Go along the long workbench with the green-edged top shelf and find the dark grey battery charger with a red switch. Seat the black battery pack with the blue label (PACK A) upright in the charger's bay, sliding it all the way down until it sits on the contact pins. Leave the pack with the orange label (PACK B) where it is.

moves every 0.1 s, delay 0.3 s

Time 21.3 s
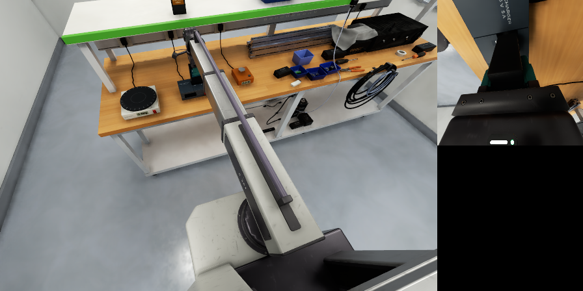C558 R470650475500600501470499595038e478601451

R500506500e500507500
R500506500
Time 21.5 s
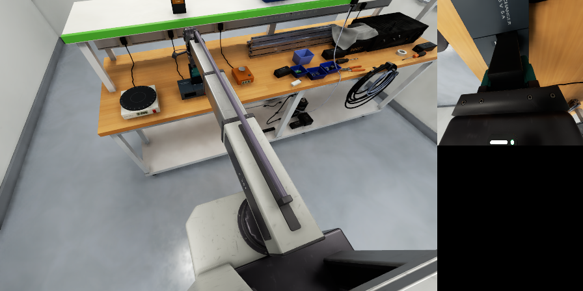C558 R470650475500600501470499595038e478601451

R500506499e500507500
R500505500
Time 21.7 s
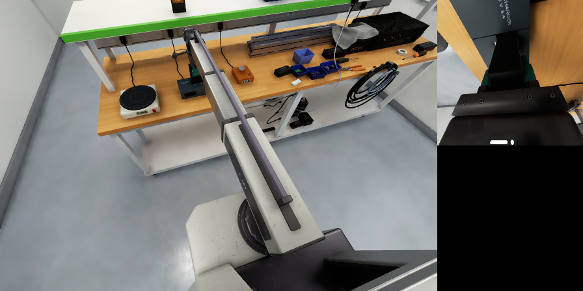C558 R470650475500600501470499595038e478601451

R500505500e500507500
R500505500e500506500
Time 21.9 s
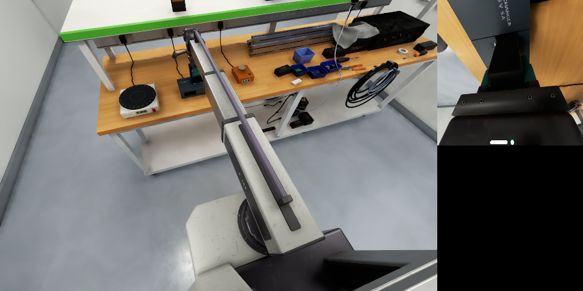C558 R470650475500600501470499595038e478601451

R500505499e500507500
R500505500e500506500
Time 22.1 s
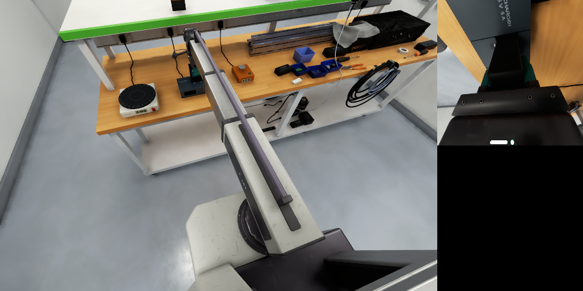C558 R470650475500600501470499595038e478601451

R500505500
R500505500
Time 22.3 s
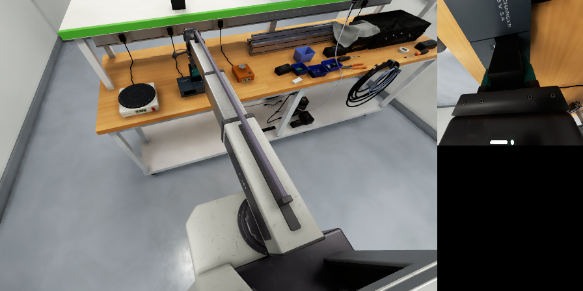C558 R470650475500600501470499595038e478601451

R500504500
R500503500
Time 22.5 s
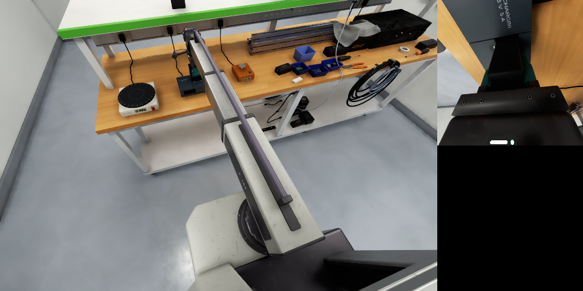C558 R470650475500600501470499595038e478601451

R500503500
hold
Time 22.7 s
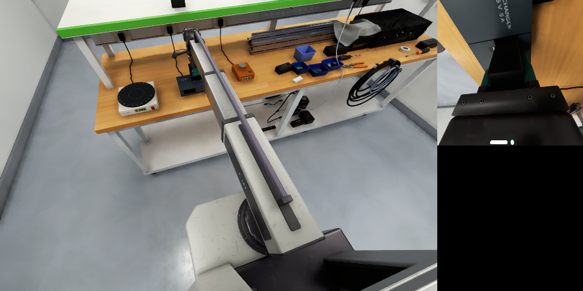C558 R470650475500600501470499595038e478601451

R500502499
hold
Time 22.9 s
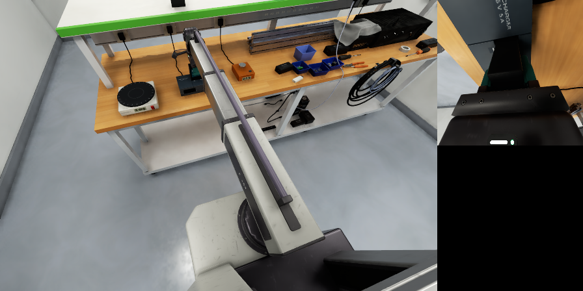C558 R470650475500600501470499595038e478601451

R500501500
hold
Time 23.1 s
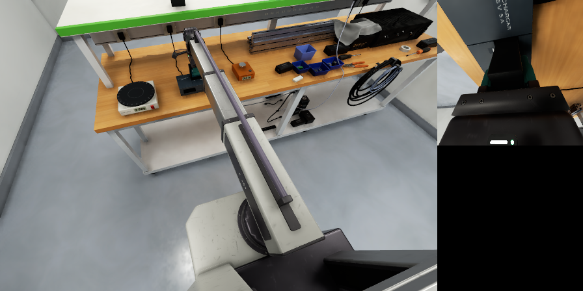C558 R470650475500600501470499595038e478601451

hold
hold
